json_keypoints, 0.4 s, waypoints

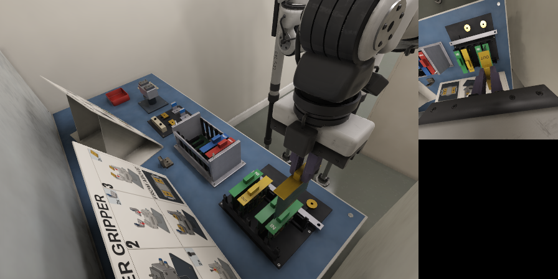R 712 334 246, 0 1 -100, 2 100 1, 11. Base. Camera 940 423 535, -39 -62 -68, -77 62 -12
{"arm": {"points": [711.5, 333.5, 366.3, 711.7, 318.6, 246.2, 712.4, 349.7, 246.4]}, "base": [0.0, 0.0, 0.000]}

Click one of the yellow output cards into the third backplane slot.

{"arm": {"points": [693.9, 168.2, 371.7, 694.0, 158.6, 251.6, 694.5, 178.6, 251.7]}, "base": [-0.2, -0.1, 0.000]}
